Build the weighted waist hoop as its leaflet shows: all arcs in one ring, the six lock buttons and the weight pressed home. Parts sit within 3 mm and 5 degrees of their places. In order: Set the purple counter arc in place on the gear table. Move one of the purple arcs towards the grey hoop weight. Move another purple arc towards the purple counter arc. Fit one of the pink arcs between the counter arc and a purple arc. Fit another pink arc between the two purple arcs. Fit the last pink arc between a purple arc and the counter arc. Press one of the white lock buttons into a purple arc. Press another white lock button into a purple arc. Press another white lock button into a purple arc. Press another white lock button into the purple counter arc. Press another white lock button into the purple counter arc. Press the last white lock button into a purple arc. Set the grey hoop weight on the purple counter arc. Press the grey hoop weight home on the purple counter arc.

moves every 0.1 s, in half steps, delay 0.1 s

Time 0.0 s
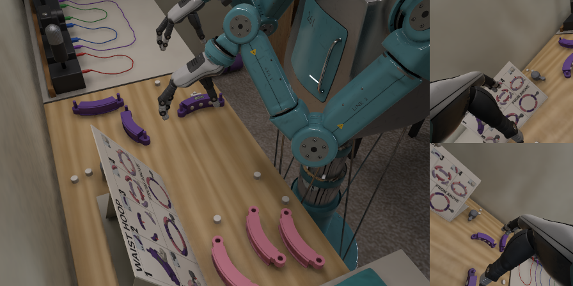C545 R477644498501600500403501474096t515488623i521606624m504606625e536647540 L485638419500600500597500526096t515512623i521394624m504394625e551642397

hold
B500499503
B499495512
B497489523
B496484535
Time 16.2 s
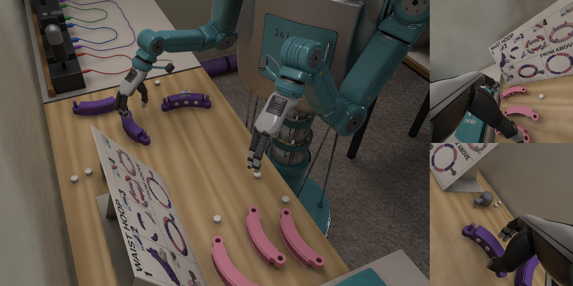C545 R434703495502600501424502435053t515512625i521581626m504581625e505670558 L527658406500600500551500586096t515512623i521394624m504394625e583665446

R482506483500520500500e482504485
R486504490500514500500e487502492
R491502492500508500500
R497502497500504500500
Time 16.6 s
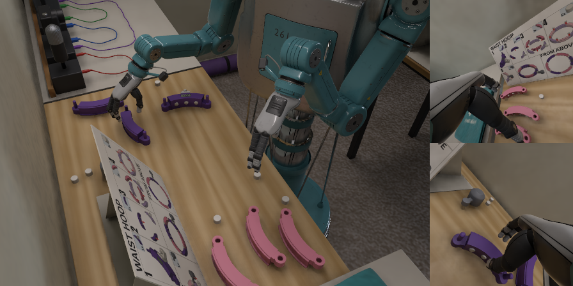C545 R430704492501600501415502447053t515512625i521581626m504581625e502671554 L527658406500600500551500586096t515512623i521394624m504394625e583665446

hold
hold
R500502500
R499510498
R499522498
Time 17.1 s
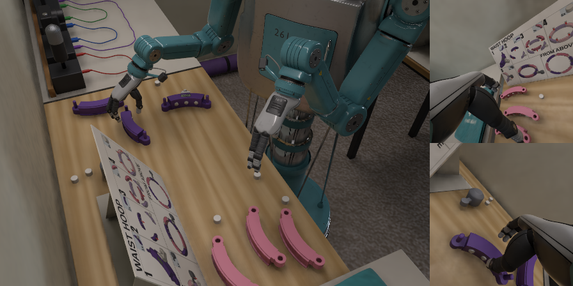C545 R430705492501600501415501448053t515512625i521581626m504581625e502671553 L527658406500600500551500586096t515512623i521394624m504394625e583665445

R499534498
R500544500
R502540499
R502530499
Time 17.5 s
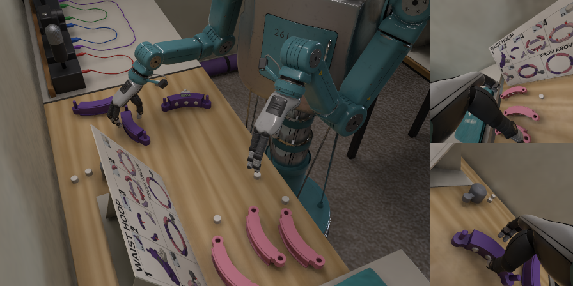C545 R430711491502600501415502448053t515512625i521581626m504581625e503672552 L527658406500600500551500586096t515512623i521394624m504394625e583665446

R500520500
R500512500e494496508
R499506498e493496511
hold
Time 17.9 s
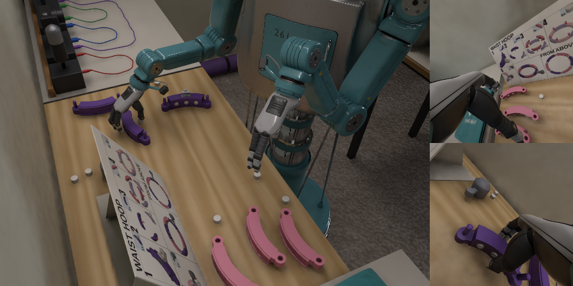C545 R430716491502600501415502448053t515512625i521581626m504581625e503672553 L527658406500600500551500586096t515512623i521394624m504394625e583665446

R500500500
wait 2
Rt500505500i500495500m500495500
hold
Rt500505500m500495500
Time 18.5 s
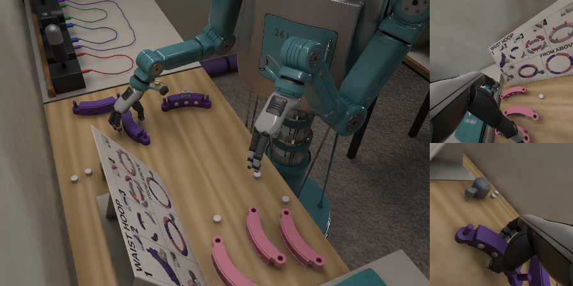C545 R430716491501600501415502448052t515513625i521580626m504580625e503671553 L527658406500600500551500586096t515512623i521394624m504394625e583665445

Rt500504500i500494500m500495500
Rt500504500i500494500m500495500
Rt500504500i500493500m500495500
Rt500505500i500493500m500495500
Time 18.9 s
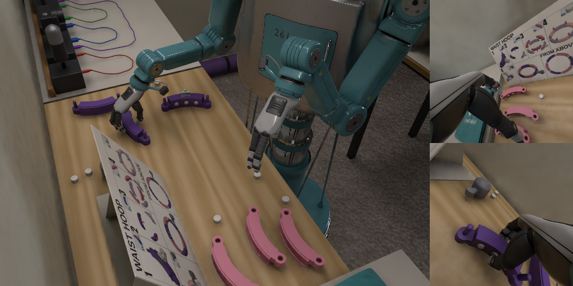C545 R430716491501600501415502448039t515519625i521573626m504573625e503671553 L527658406500600500551500586096t515512623i521394624m504394625e583665445

Rt500505500i500493500m500495500
Rt500500499i500493500m500495500
Rt500499500i500498500m500495500
Rt500507498i500494498m500499499
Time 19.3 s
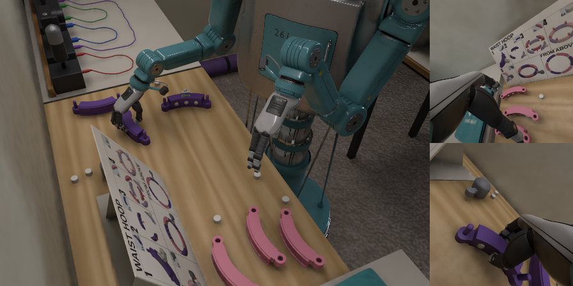C545 R430716491501600501415501448031t515521625i521567626m504568626e503671553 L527658406500600500551500586096t515512623i521394624m504394625e583665445

Rt502520496i500489496m500497498
Rt503530491i499483494m500494497
Rt503532490i499481493m500492497
Rt503530491i499480493
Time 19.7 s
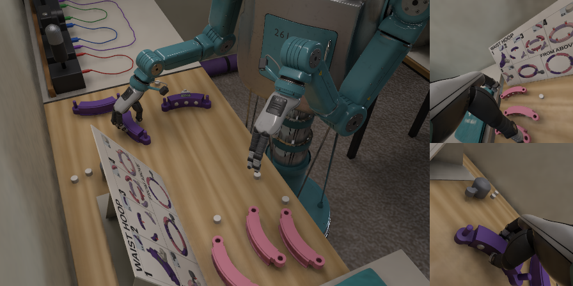C545 R430716491501600501415502448028t515523624i521566626m504566625e503671553 L527658406500600500551500586096t515512623i521394624m504394625e583665445

hold
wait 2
R501486497
R505472490
R522474470501498502500
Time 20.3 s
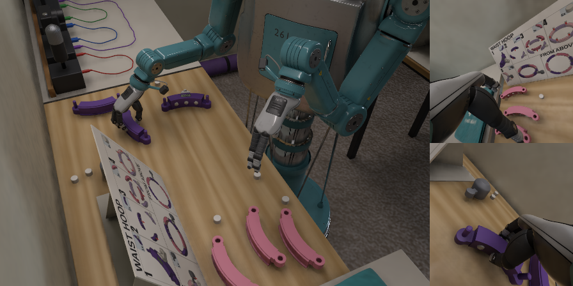C545 R430714491502600501415502448027t515523624i521565626m504566625e503671553 L527658406500600500551500586096t515512623i521394624m504394625e583665445

R540486449500496500500t503522494i499484495m501494498e503504484
R551494437500494500500t503524493e499504485
R552496434500494500500t503527492i499482494m501492498e491502486
R552500434500494500500t503529490i499480493m500491497e492504482
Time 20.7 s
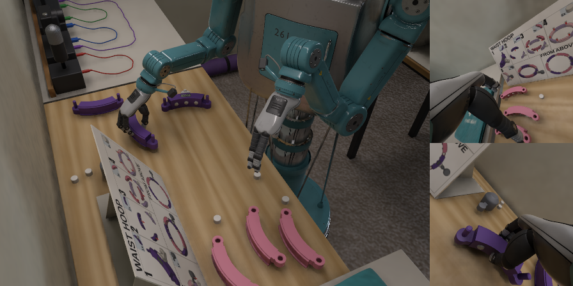C545 R438712480501600501416501445027t515523624i521566626m504567625e503672550 L527658406500600500551500586096t515512623i521394624m504394625e583665446

R548502440500494500500e499506477
R537510454499496498500e496504482
R525518468e487500494
R511520484e488498502
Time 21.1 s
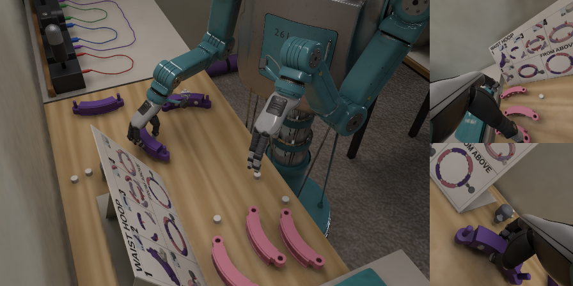C545 R447713469501600501418502443027t515524624i521566626m504566625e502673546 L527658406500600500551500586096t515512623i521394624m504394625e583665446

R503516495
R500510500
hold
hold
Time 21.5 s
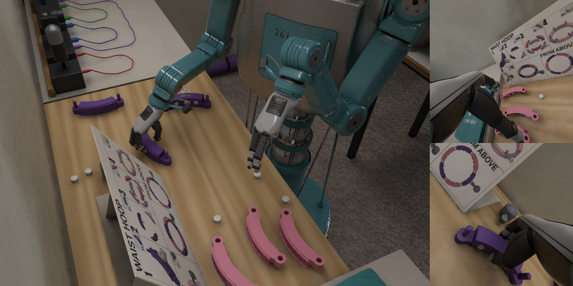C545 R448716467501600501418502443027t515524624i521566626m504566625e501673546 L527658406500600500551500586096t515512623i521394624m504394625e583665446

R501502502
R501502504
hold
hold
R500502500
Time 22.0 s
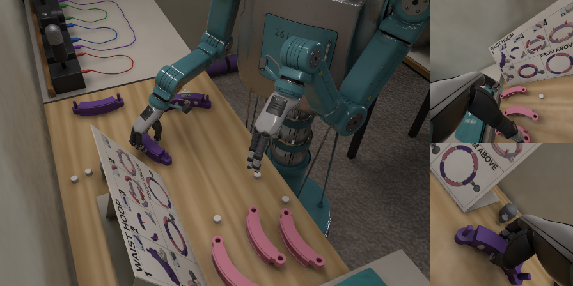C545 R448716468502600501418502443027t515524624i521566626m504566625e501673547 L527658406500600500551500586096t515512623i521394624m504394625e583665446

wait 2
Rt502515496i499489497m500495498
Rt501500500i500499500m500499500
Rt500499500i500501500m500501500
Rt500499500i500502500m500502500
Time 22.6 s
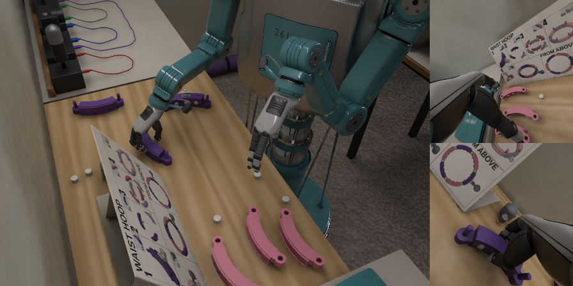C545 R448716468502600501418502443029t515522624i521566626m504567625e501673546 L527658406500600500551500586096t515512623i521394624m504394625e583665446

Rt500499500i500502500m500503500
Rt500498500i500503500m500503500
Rt500493500i500510499m500508500
Rt500490500i500512499m500511500
